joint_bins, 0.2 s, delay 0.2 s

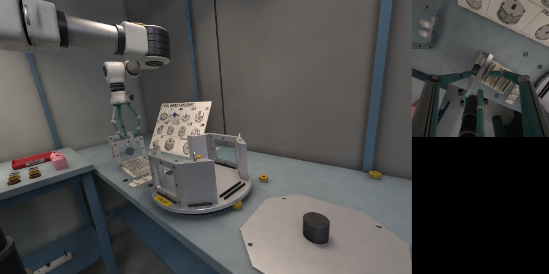R joints 83 42 -88 95 -97 87 -2, 520 -139 156, 0 -1 -100, -58 -81 0, 51, tips 0 -32 200, 28 16 199, -28 16 199. Torso joints 422. Base. Camera -236 -728 328, 94 25 -25, 23 -97 -10

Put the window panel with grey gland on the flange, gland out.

128 128 128 128 128 128 128 75 128 128 128 128 128 128 128 128 128 128 128 128 128
